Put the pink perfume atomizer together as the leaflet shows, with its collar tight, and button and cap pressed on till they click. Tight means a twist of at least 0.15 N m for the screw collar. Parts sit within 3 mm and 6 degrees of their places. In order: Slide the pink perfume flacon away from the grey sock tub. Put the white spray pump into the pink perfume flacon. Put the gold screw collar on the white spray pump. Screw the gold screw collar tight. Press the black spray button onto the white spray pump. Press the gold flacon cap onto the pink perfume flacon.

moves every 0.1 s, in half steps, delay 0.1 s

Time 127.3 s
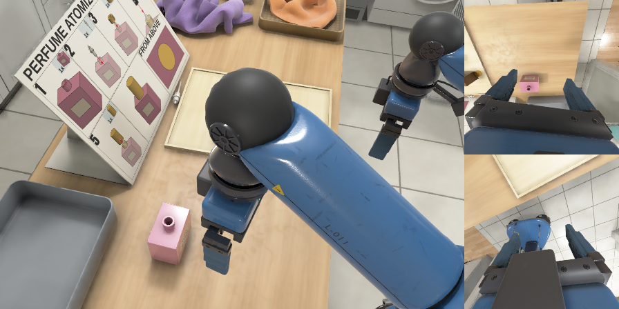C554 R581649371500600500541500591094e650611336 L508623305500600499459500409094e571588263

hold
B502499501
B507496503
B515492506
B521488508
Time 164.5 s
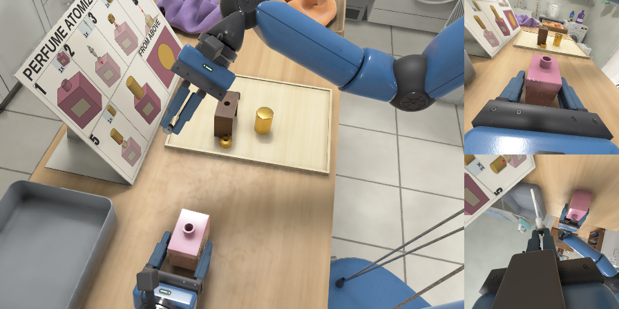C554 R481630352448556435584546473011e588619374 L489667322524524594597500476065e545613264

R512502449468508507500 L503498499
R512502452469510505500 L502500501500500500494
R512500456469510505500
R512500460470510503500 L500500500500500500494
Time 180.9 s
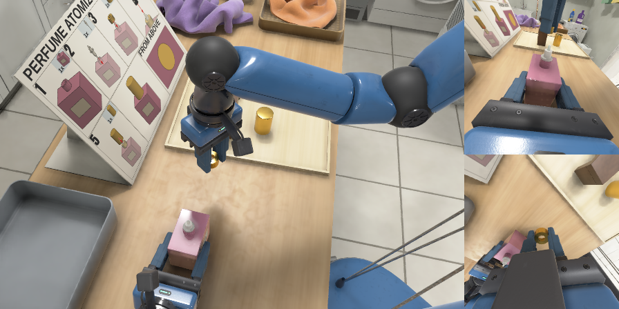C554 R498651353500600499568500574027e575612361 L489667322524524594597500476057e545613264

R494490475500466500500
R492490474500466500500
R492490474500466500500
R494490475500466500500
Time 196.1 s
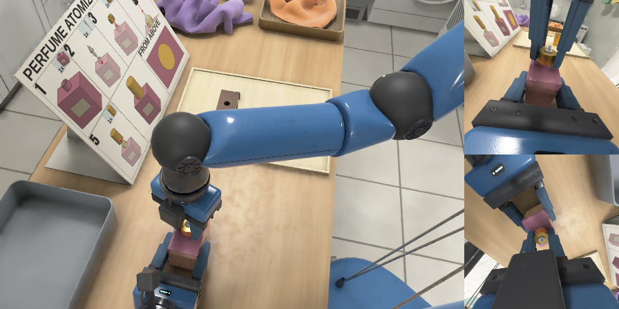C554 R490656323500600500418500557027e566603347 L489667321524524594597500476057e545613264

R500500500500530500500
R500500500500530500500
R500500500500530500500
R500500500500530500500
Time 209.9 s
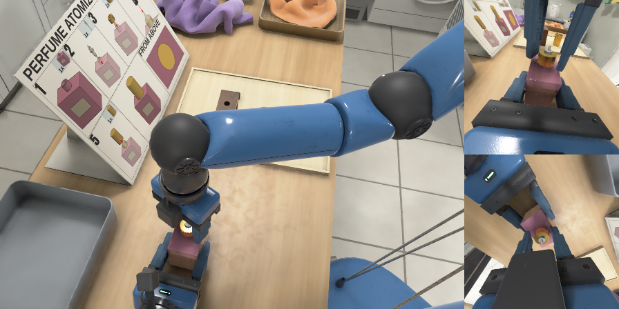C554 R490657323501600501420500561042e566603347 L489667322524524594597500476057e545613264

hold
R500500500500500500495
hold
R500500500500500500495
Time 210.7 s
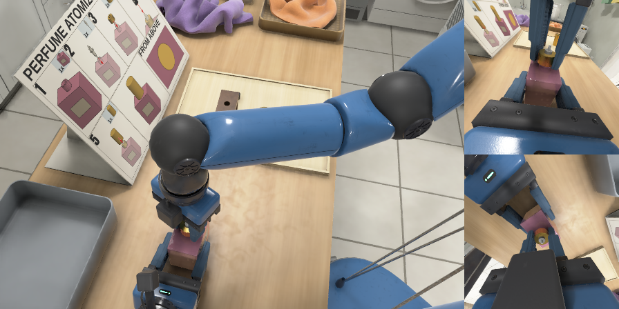C554 R490657323501600501420500561027e566603347 L489667322524524594597500476057e545613264

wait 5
R500498500500510500500
R500498500500540500500
R500498500500566500500
R500498500500576500500
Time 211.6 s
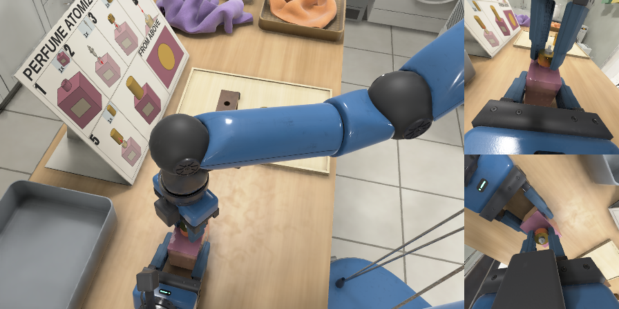C554 R490657323501600501441500580027e565602347 L489667322524524594597500476057e545613264

R500498500500578500500
R500498500500578500500
R500498500500578500500
R500498500500578500500
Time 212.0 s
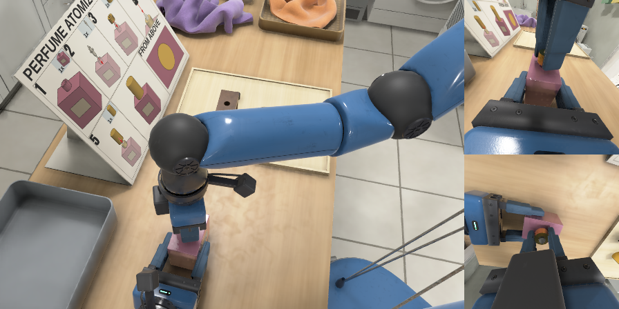C554 R490657323501600500489500599027e565602347 L489667322524524594597500476057e545613264

R500498500500576500500
R500498500502576501500
R500498500502578501500
R500498500500578500500
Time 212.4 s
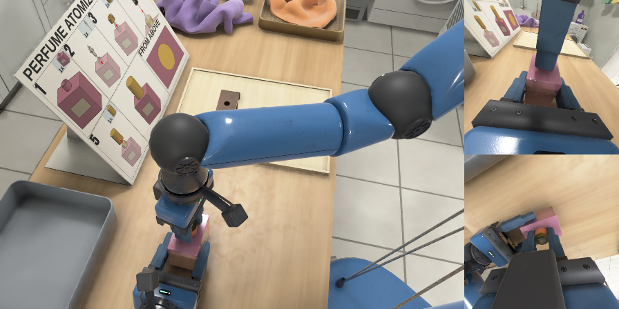C554 R490657323501600500553500585028e566603347 L489667322524524594597500476057e545613264

R500498500500578500500
R500498500500578500500
R500498500500578500500
R500498500500576500500
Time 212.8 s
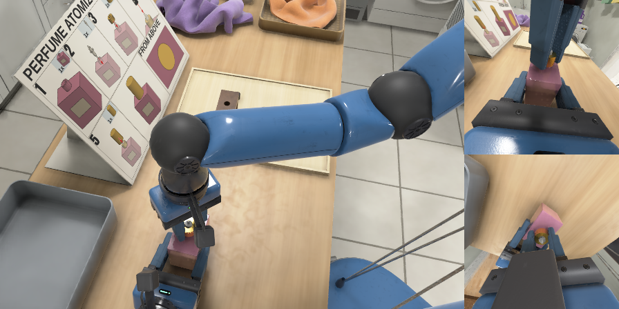C554 R490657323501600499589500546027e566603347 L489667322524524594597500476057e545613264

R500498500500576500500
R500498500500578500500
R500498500500578500500
R500498500500578500500
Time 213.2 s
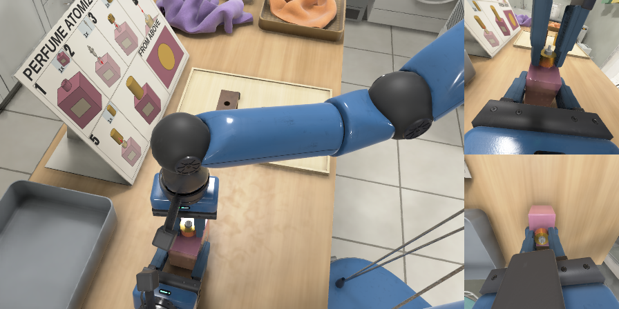C554 R489657323500600499599500489027e566603347 L489667322524524594597500476057e545613264

R500498500500578500500
R502498501500568500500
R502498501500538500500
hold
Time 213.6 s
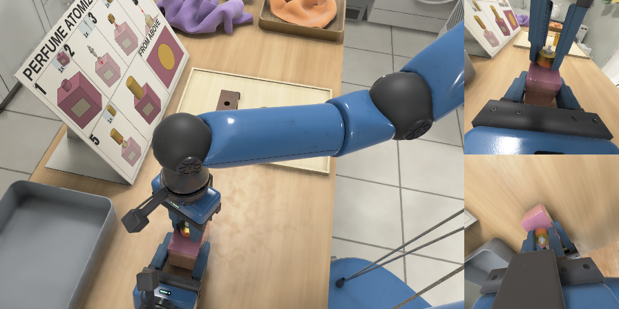C554 R489657323499600499580500440027e566603347 L489667322524524594597500476057e545613264

hold
R500500500500500500515
hold
hold
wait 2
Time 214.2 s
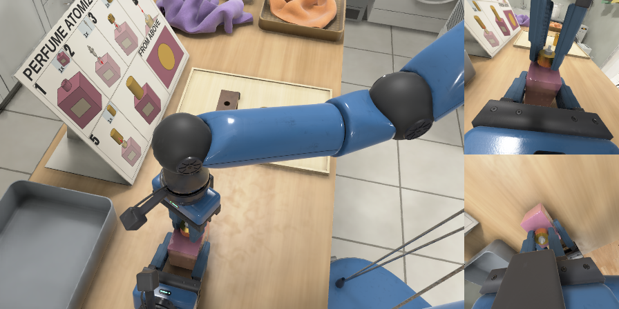C554 R489657323499600499579500439033e566603347 L489667322524524594597500476057e545613264

hold
hold
hold
R502498501500486500500
R502498501500446500500
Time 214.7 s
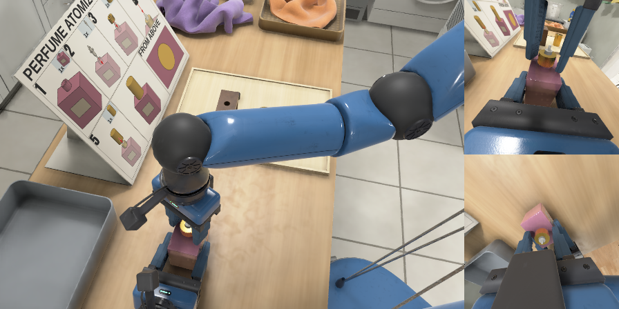C554 R489657323499600499580500440042e566603347 L489667322524524594597500476057e545613264

R501500498500410500500
R501500498500396500500
R500498500500394500500
R500498500500394500500
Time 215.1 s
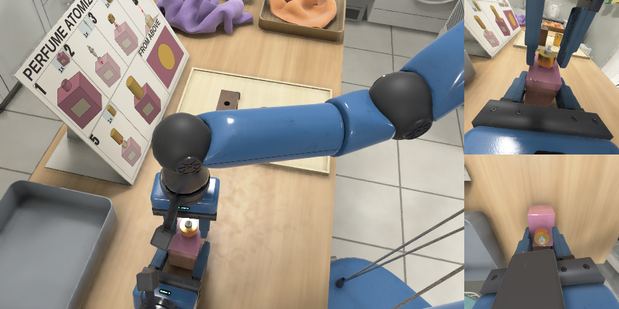C554 R490657323500600499600500503042e566603347 L489667322524524594597500476057e545613264

R500500500500394500500
R502500501500394500500
R502500501500394500500
R502500501500394500500
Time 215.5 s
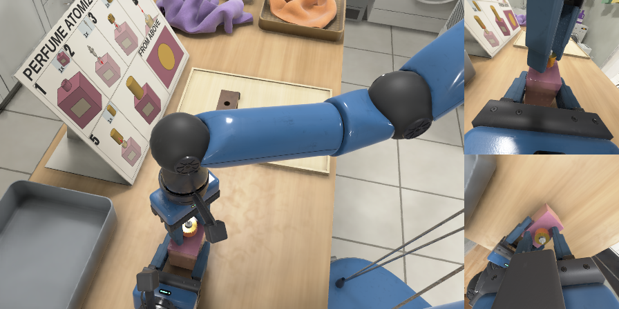C554 R490657323501600499566500575042e566603347 L489667322524524594597500476057e545613264

R500500500500394500500
R500498500500394500500
R500498500500394500500
R500500500500394500500
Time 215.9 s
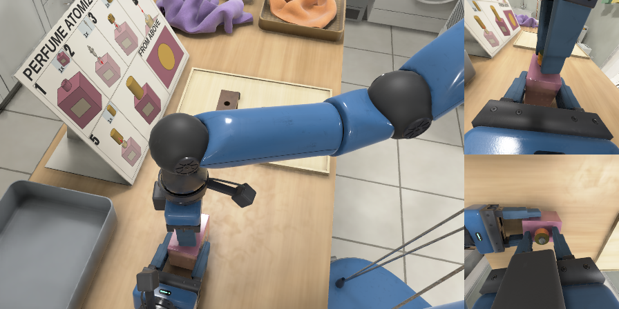C554 R490657323501600500480501598042e565602347 L489667322524524594597500476057e545613264

R500500500500396500500
R500498500500398500500
R500498500500430500500
R502500501500474500500
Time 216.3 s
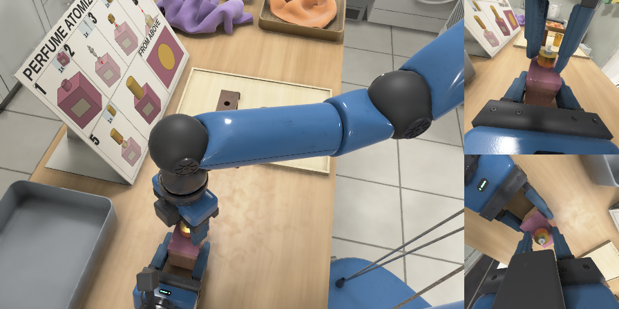C554 R490657323501600500424501565042e565602347 L489667322524524594597500476057e545613264

hold
hold
hold
R501498498500500500495
hold
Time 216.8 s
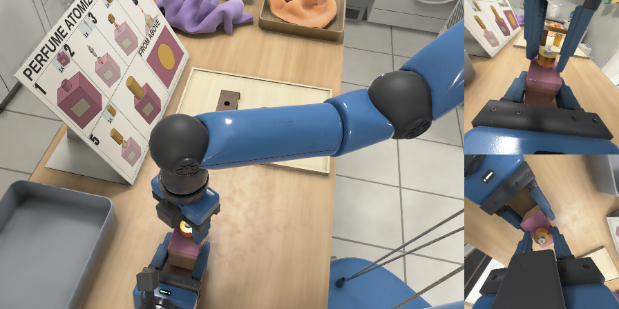C554 R490657323501600501421501561042e565602347 L489667322524524594597500476057e545613264

R500500500
hold
R500500500500500500495
hold
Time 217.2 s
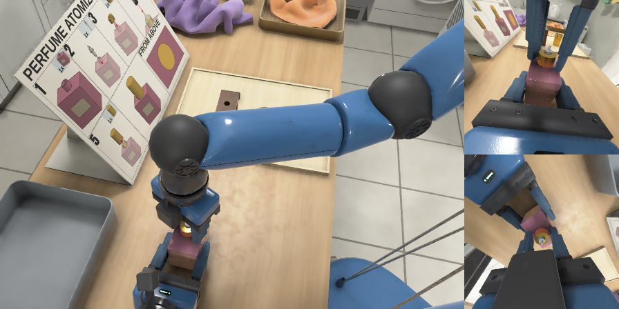C554 R490657323501600501421501561033e565602347 L489667322524524594597500476057e545613264

R500498500500500500495
hold
R500498500500500500495
hold
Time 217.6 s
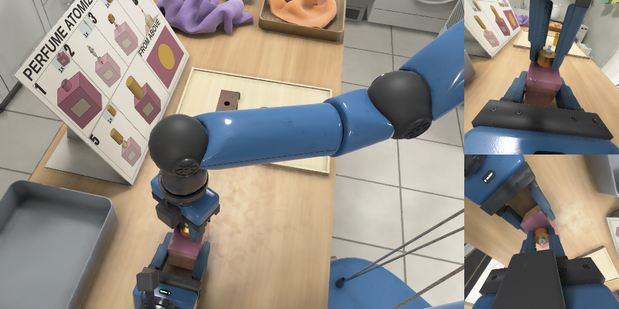C554 R490657323501600501421501561028e565602347 L489667322524524594597500476057e545613264

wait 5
R500500500500512500500
R500500500500542500500
R500500500500568500500
R500500500500578500500
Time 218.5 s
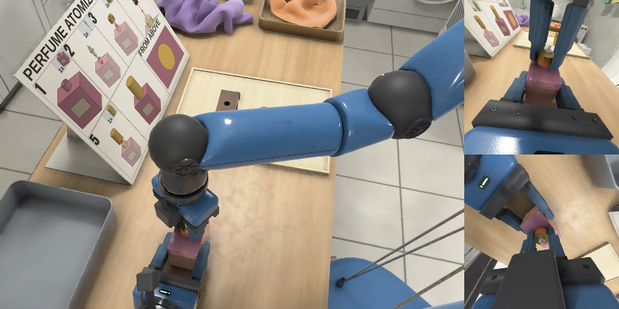C554 R490657323501600500431501572028e565602347 L489667322524524594597500476057e545613264

R502500501500578500500
R502500501500576500500
R500500500500576500500
R500500500500578500500
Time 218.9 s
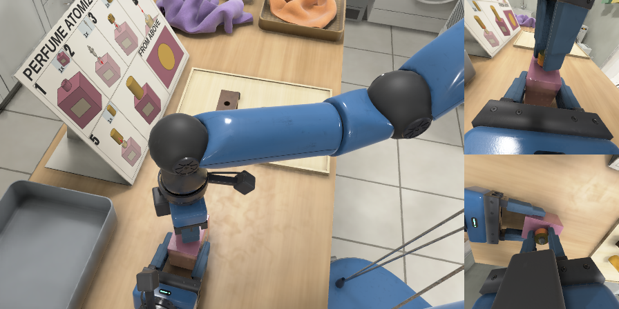C554 R490657323501600500483501599028e565602347 L489667322524524594597500476057e545613264

R500500500500578500500
R500500500501578498500
R500500500501578498500
R500500500500578500500
